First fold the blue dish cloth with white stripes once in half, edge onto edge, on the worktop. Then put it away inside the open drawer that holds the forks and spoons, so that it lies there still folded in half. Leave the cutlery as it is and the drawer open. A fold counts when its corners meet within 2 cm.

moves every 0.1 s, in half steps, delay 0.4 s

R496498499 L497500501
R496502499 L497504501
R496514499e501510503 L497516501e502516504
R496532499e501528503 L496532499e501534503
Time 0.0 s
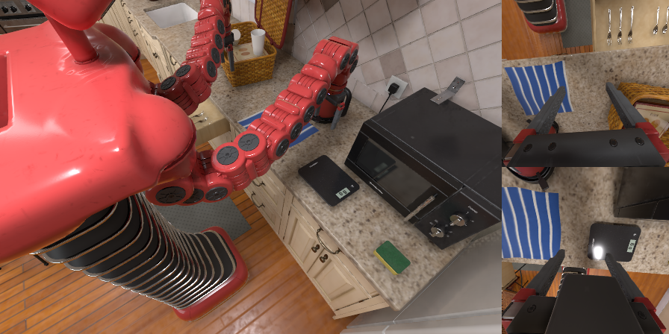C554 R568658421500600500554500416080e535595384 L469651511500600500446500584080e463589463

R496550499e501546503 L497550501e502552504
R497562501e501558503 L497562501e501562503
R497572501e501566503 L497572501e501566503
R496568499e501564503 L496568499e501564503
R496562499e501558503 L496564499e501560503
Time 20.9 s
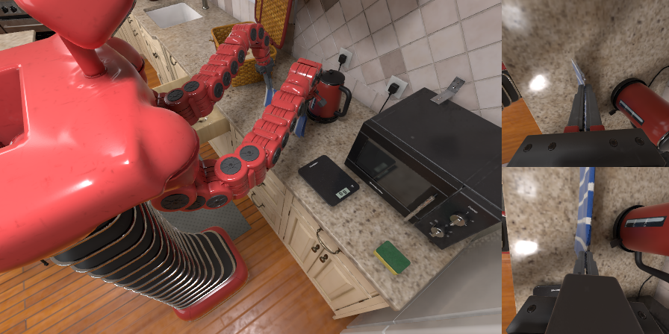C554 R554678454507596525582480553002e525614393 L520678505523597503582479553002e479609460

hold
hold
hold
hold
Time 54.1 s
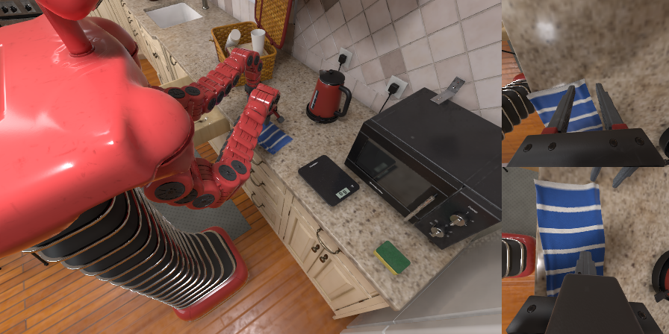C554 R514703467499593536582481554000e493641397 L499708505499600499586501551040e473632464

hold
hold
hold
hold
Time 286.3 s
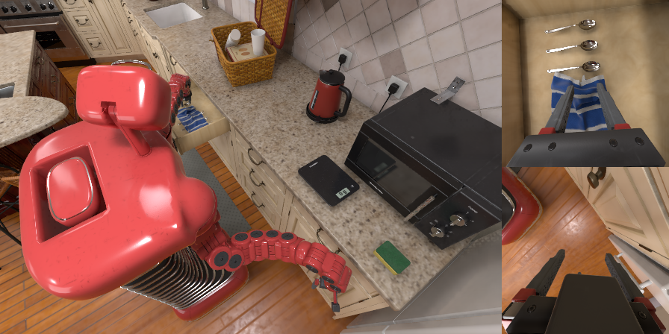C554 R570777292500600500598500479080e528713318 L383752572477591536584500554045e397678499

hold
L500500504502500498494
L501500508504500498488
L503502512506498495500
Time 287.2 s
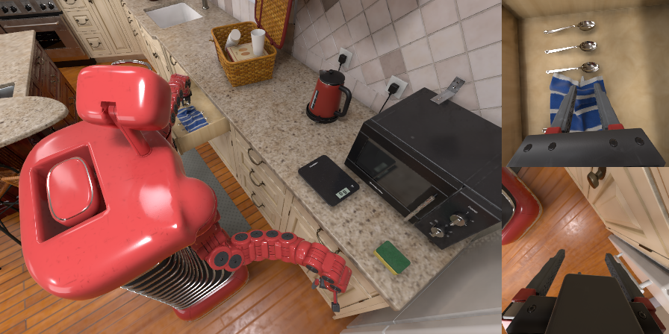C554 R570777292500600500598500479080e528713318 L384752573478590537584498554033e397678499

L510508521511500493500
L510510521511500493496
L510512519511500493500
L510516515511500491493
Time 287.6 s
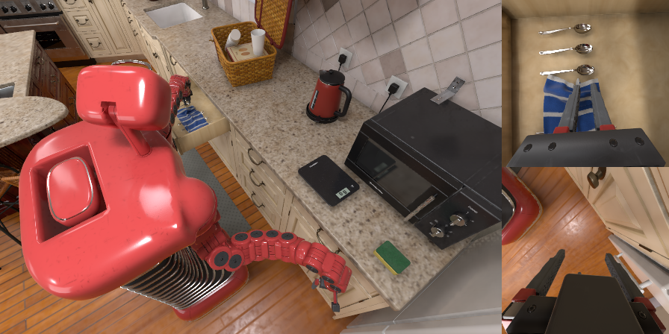C554 R570777292500600500598500479080e528713318 L385753575481589541583492555020e396679499

L510516515511500491500
L508516515511500493500
L508514515509500493500
L506514513507498493500
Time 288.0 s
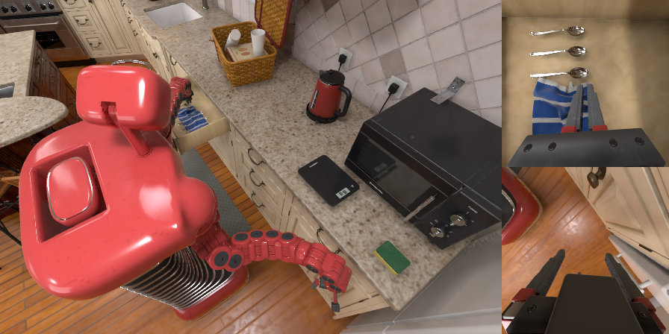C554 R570777292500600500598500479080e528713318 L387754579485587547583485554007e396682498

L505512511507498493500
L503510512508500495500
hold
hold
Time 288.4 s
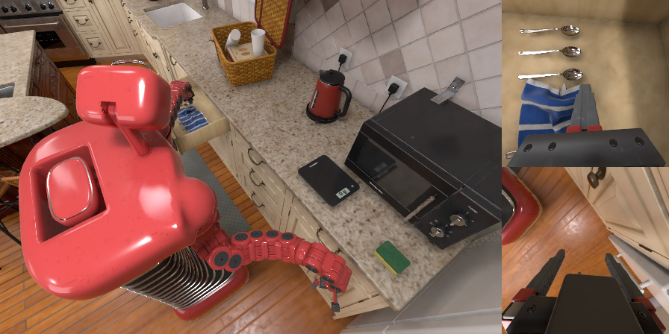C554 R570777292500600500598500479080e528713318 L389757581488585551582479553000e395685498

hold
hold
L498502500
L500506500
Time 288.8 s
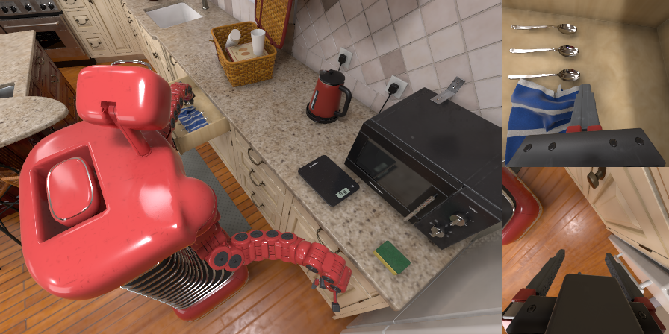C554 R570777292500600500598500479080e528713318 L390759583491583555581474553000e394689497

L500510500
L502512498
L500512498
L500512498
L500512498
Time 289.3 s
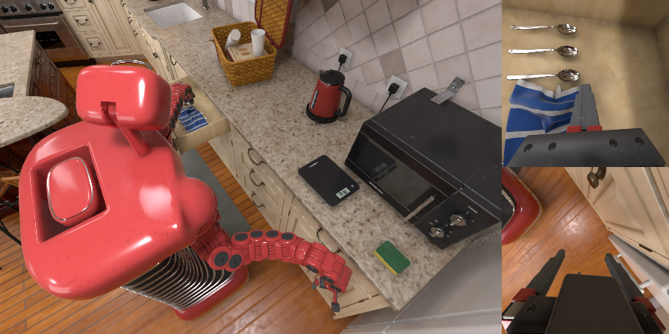C554 R570777292500600500598500479080e528713318 L390759583491583555581474553000e394689497

L500514498
L500514500
L498514500
L498500500
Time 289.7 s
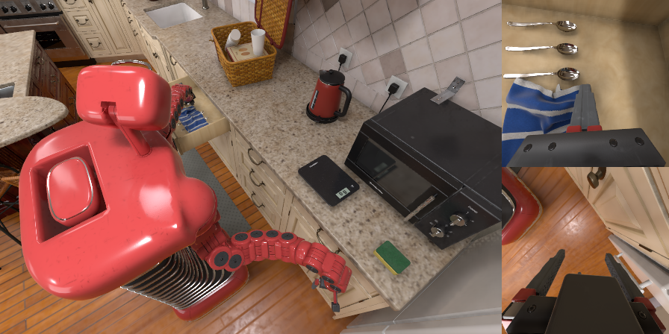C554 R570777292500600500598500479080e528713318 L391761583491583555581474552000e395691497

hold
hold
hold
hold
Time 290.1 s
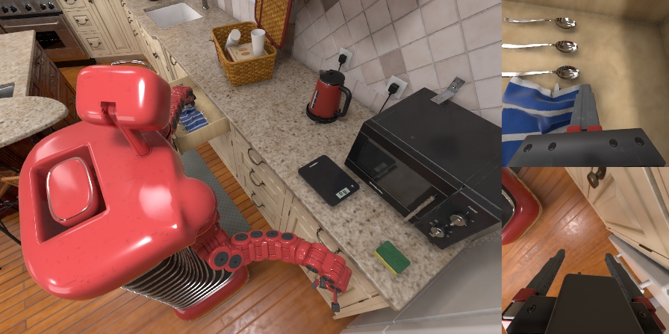C554 R570777292500600500598500479080e528713318 L391763583491583555581474552000e395692497

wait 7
L500500498
L502502496
L503502494
L503504494500500500500
L505504491
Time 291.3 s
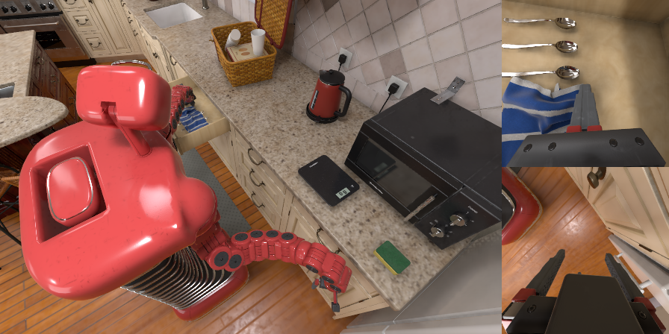C554 R570777292500600500598500479080e528713318 L391763583491583555581474552000e395692497

L505504489
L503506490
L505506491
L505508493
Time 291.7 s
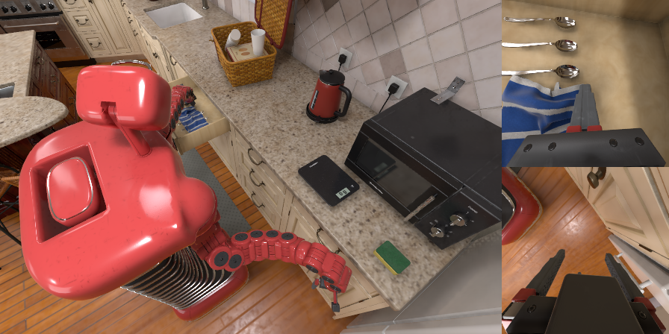C554 R570777292500600500598500479080e528713318 L392763582491583555581474552000e395691497

L505508491
L505508491
L505508493
hold
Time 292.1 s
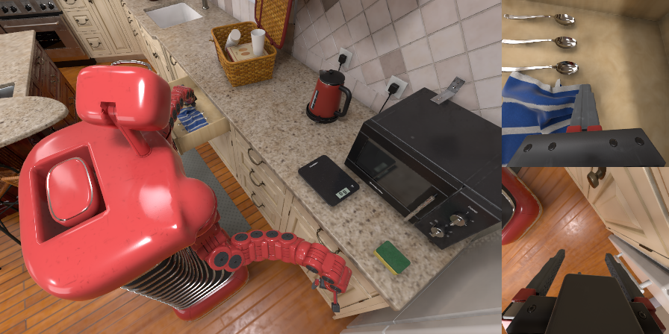C554 R570777292500600500598500479080e528713318 L393763581491582556581474552000e395688497

hold
hold
hold
hold
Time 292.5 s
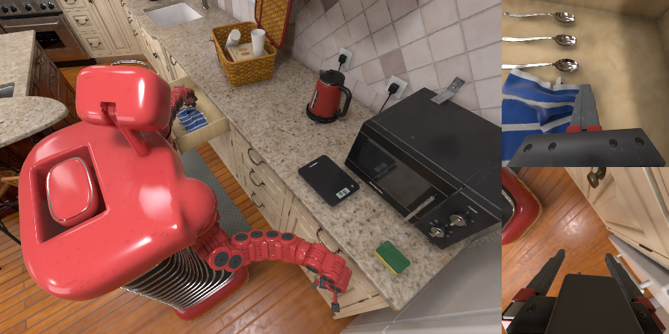C554 R570777292500600500598500479080e528713318 L393763580491582556581474552000e396686496

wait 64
L498500500
L498498498
L496494498498498500500
L494490499
L492484499498500502500
L490484499
L488482497496500504500
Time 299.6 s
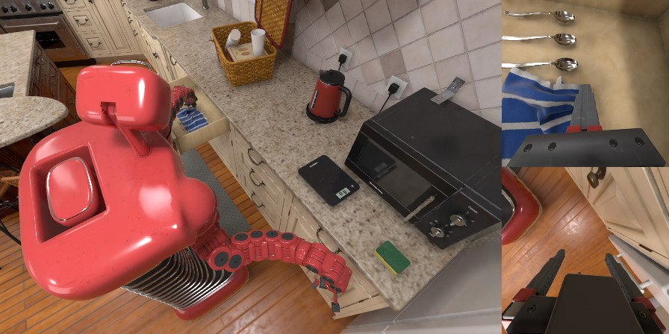C554 R570777292500600500598500479080e528713318 L394763580491583555581474552000e396686496

L483484496494500505500
L481486494495500509500
L475488491495500511500
L475490491495500513500e504494500
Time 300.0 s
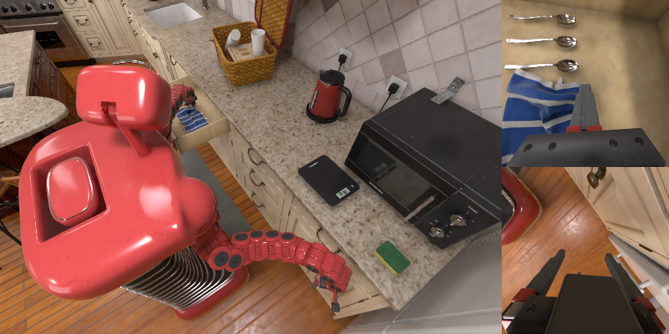C554 R570776292500600500598500479080e528713318 L393761579490583555581475553000e396683497

L473490491493498513500e500504498
Re502504500 L475494491495498511500e498514496
Re502504500 L475500489495500511500e495516494
L475502489495500511500
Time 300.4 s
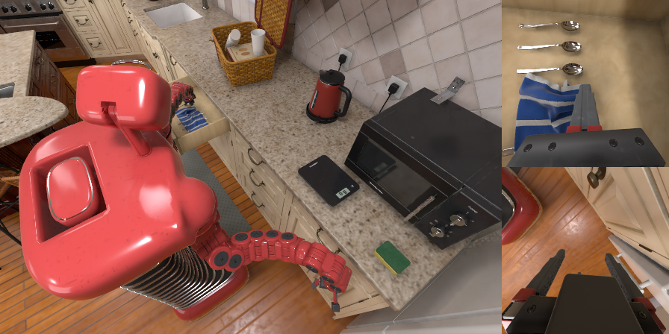C554 R570776292500600500598500479080e528713318 L390758579486584553582480553000e396681497

L475504491495500509500
L475506491497500508500
L477508491497500508500
L483506492
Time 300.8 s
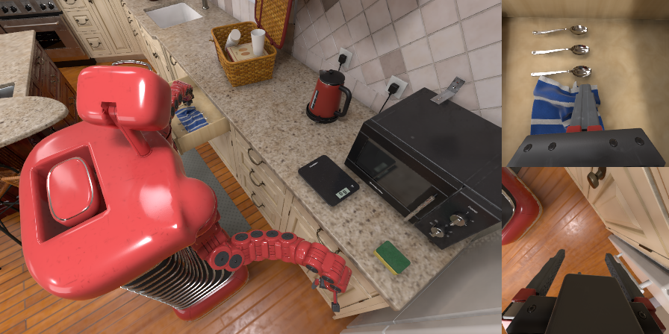C554 R570776292500600500598500479080e528714318 L386757577480584550583488554000e395681496

hold
hold
hold
hold
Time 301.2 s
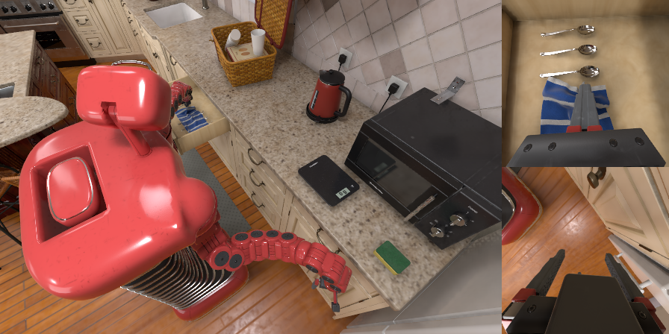C554 R570777292500600500598500479080e528714318 L382758575475584548584493554000e395682496

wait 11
L498500502
L499502506502500498500
L497502512504500498500
L498500516504500498500
L498498518506500497500
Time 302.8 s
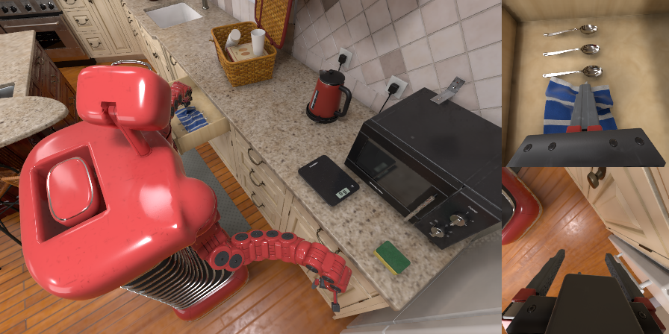C554 R570777292500600500598500479080e528714318 L381759574474584548584495554000e395681496

L498498516506500497500
L495500513506500497500
L497502510504500498500
L499506506
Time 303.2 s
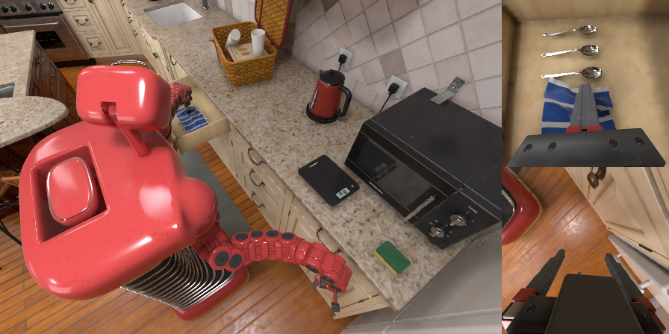C554 R570777292500600500598500479080e528714318 L381759575475584548584493555000e395683496

L500510502
L500512502
L498512502
L498510502
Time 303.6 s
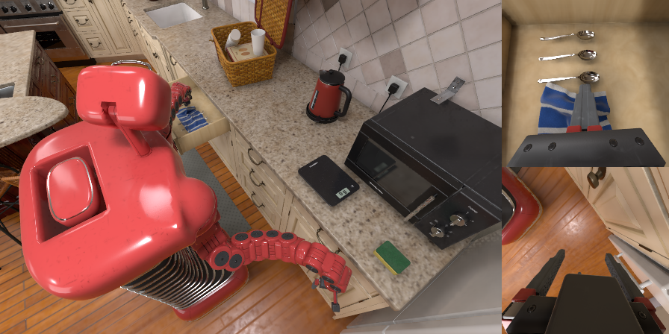C554 R570777292500600500598500479080e528714318 L381759578476583551583490554000e394685497

L496508502
L496508500
L498508500
L498510500
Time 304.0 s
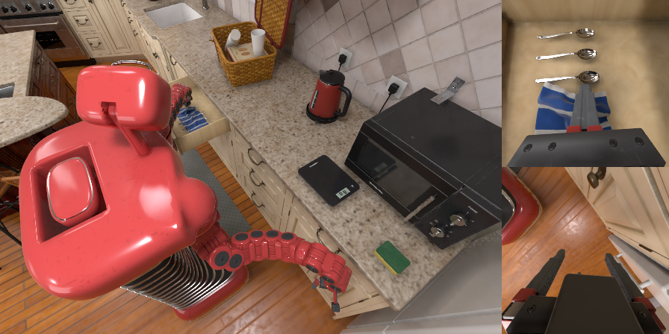C554 R570777292500600500598500479080e528714318 L381761579477583551583490554000e395688497

L498510502
L500508502
L498500500
hold
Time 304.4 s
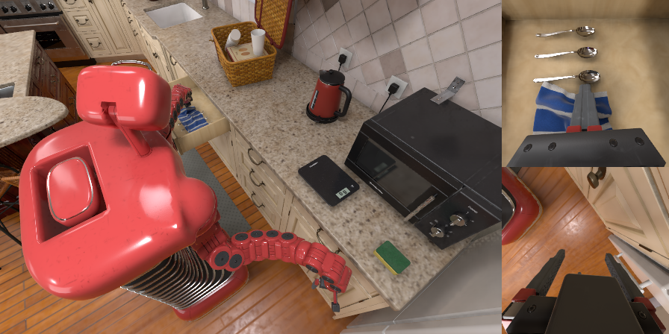C554 R570777292500600500598500479080e528714318 L381763579477583551583490554000e395689497

hold
hold
hold
hold
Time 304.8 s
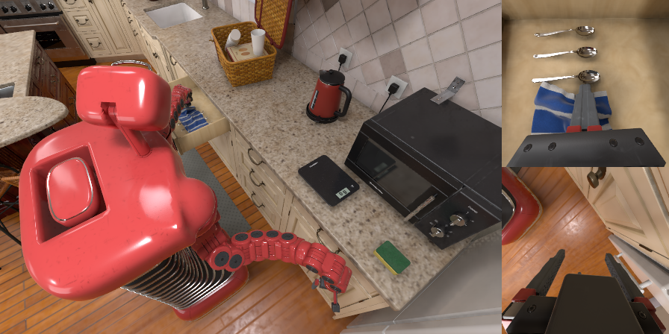C554 R570777292500600500598500479080e528714318 L381763579476582551583490554000e395690497

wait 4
L500500500
L500502502
L502502504
L505502506
L505504506
L505504506
L507506505
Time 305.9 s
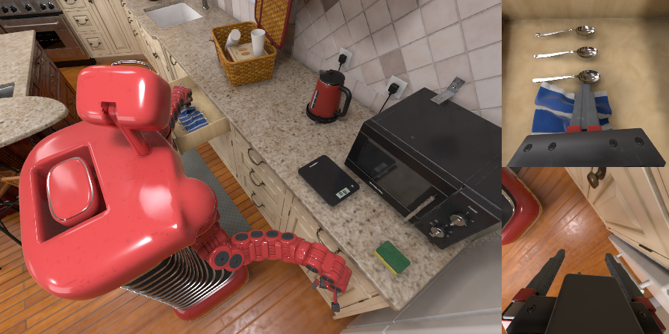C554 R570777292500600500598500479080e528714318 L381763579477583551583490554000e395690497

L509506507
L509504507
L511504507
L509504505
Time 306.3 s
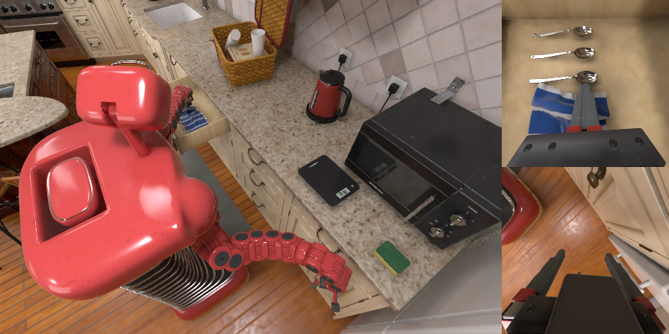C554 R570777292500600500598500479080e528714318 L382763580477583551583490554000e397692498

L509504505
L509504505
hold
L506504503
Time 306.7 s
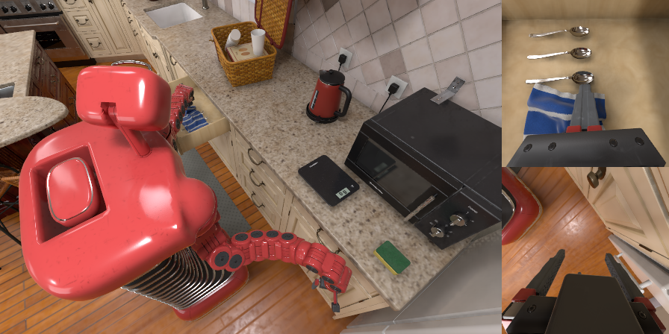C554 R570777292500600500598500479080e528714318 L383763581477583551583490554000e399693498

hold
L502504500
hold
hold
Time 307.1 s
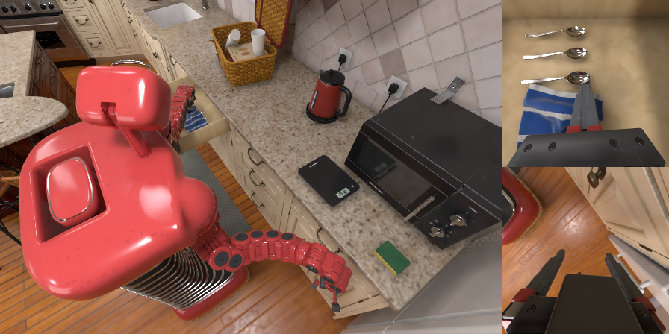C554 R570777292500600500598500479080e528714318 L385763583477582552584490554000e403693499

hold
hold
hold
hold
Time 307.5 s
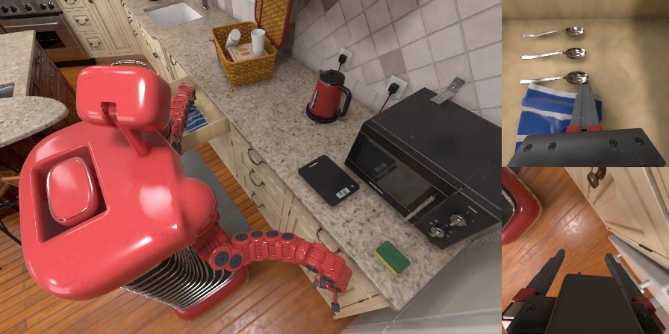C554 R570777292500600500598500479080e528714318 L386763583477582552584490554000e404694499

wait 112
L500504498500500498500
L502504500502500496500
L502504500501500494500
L504504502501500494500
L504504502501500494500
L506502503503500494500
L508502503503500492500
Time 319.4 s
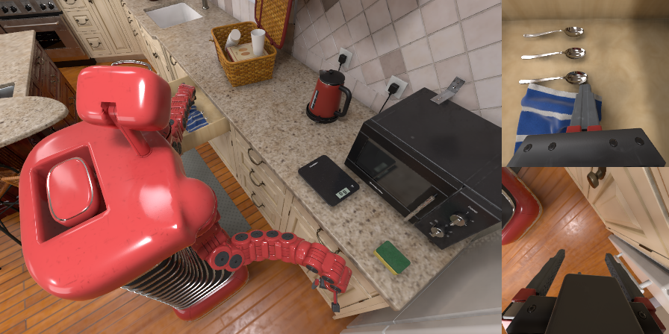C554 R570777292500600500598500479080e528714318 L386763583477582552583489554000e404692500

L508502503505500491500
L508504503505500491500
L506504503503500492500
L509502505503500492500
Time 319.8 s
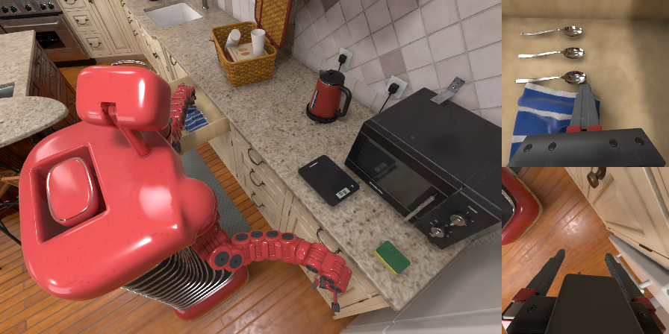C554 R570777292500600500598500479080e528714318 L387763583479582553583486554000e403689500

L506502503503500492500
L506504503503500494500
L504504502503500494500
L504504502503500494500
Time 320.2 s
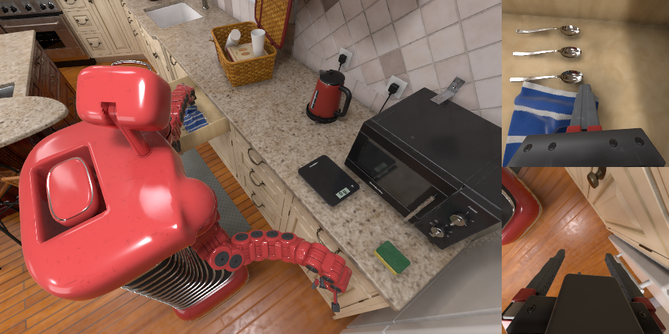C554 R570777292500600500598500479080e528714318 L388763584482581556582481554000e402687501

L502504504
hold
hold
hold
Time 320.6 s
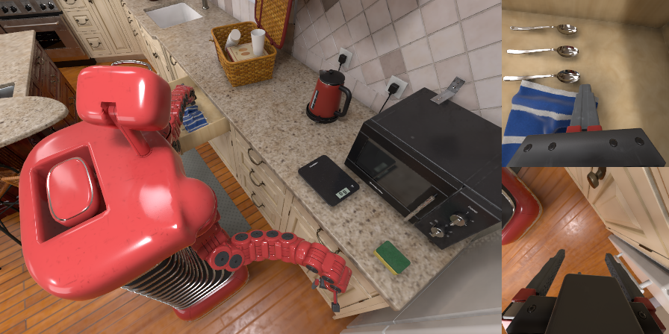C554 R570777292500600500598500479080e528714318 L390763584485581557581477553000e401686501

L498496502500502500500
L498492502
L496486502
L496482500500500502514
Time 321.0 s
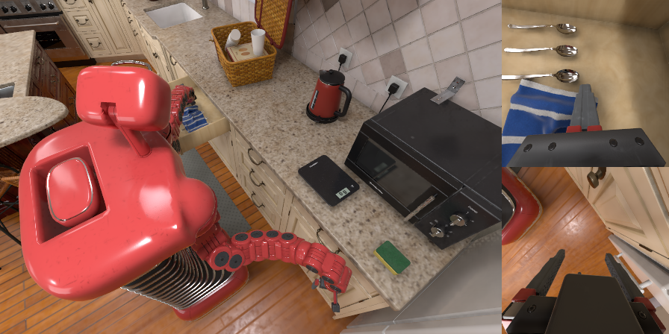C554 R570777292500600500598500479080e528714318 L390763585487580558581475553000e401685501

L494482499498500502507
L496486496498500502514
L493486495498500504500
L491484493497498506523
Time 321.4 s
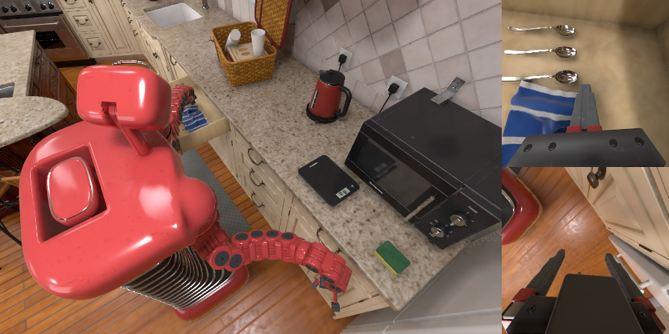C554 R570777292500600500598500479080e528714318 L390762585487580558581475552000e401684501

L489482491495496511500
L485482490493496513512
L487488487494496515500
L487492487494494515510
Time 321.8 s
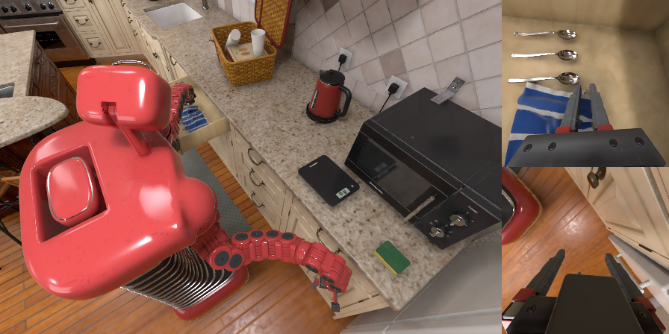C554 R570776292500600500598500479080e528714318 L390759584485580558582477552023e401681501

L487496487494494515500
L487500487495494513500
L487502487495496513500
L487502487495496513500
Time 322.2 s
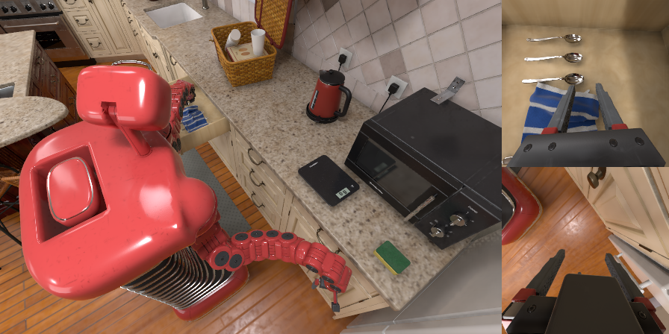C554 R570777292500600500598500479080e528714318 L388756583479581555582484555040e404677501

L487504487495496513500
L489504489497496510500
L491502493499496508500
L494500497498498504500
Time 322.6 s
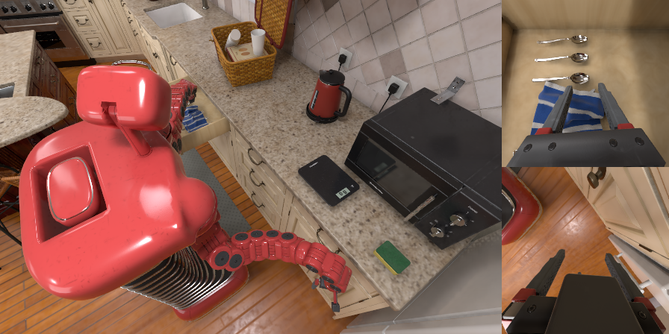C554 R570777292500600500598500479080e528714318 L386756580470580552581493558050e407677501

hold
hold
L498500500
hold
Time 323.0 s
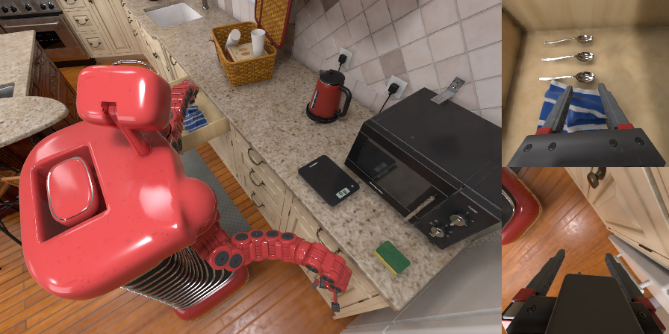C554 R570777292500600500598500479080e528714318 L384756579465579550580498559050e409678501

L498502500
L496506502500498502500
L494510503
L494514505
L494514505500500500500
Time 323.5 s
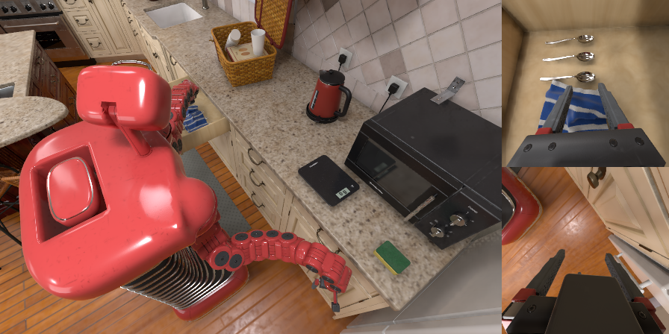C554 R570777292500600500598500479080e528714318 L384757579464579550580499559050e409678501

L496516502
L498516502
L498514502
L498512502
